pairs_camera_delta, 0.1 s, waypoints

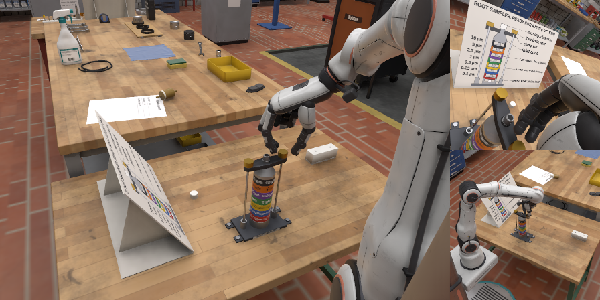R 156 -9 863, -2 83 56, -95 -19 24, 32, tips 21 40 177, 34 93 178, 9 93 178, -14 57 94, -30 56 84. Base. Camera 725, 3 -84 -55

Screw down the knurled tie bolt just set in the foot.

position x=+0 y=+3 z=+2 rotation rx=-0.7 ry=-8.0 rz=-5.2 grip=-1 thumb thumb_x=-1 thumb_y=+0 thumb_z=+0 index index_x=+0 index_y=+0 index_z=+0 middle middle_x=+0 middle_y=+0 middle_z=+0 ring ring_x=+0 ring_y=+1 ring_z=+0 little little_x=+0 little_y=+1 little_z=+0 | base forward=+0 left=+0 turn_left=+0.0
